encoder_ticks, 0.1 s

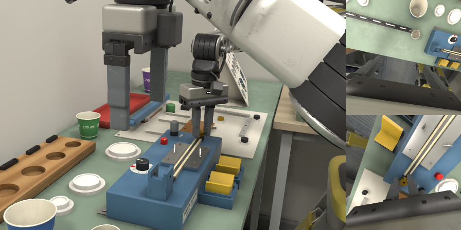R joints 78 33 -87 122 -100 92 -46, 331 -78 906, 0 0 -100, 71 70 0, 21. L joints 158 86 -127 116 -71 115 -147, 303 394 1112, 0 0 -100, 0 -100 0, 110. Torso joints 407. Base. Camera 122 837 1261, 28 -90 -32, -95 -31 4
2938,2418,1054,3435,906,3097,1527,21,3840,3022,607,3367,1235,3360,376,110,407,0,0,2048

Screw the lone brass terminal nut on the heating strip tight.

2934,2418,1058,3435,905,3101,1588,18,3841,3022,607,3367,1236,3361,376,110,407,0,0,2048
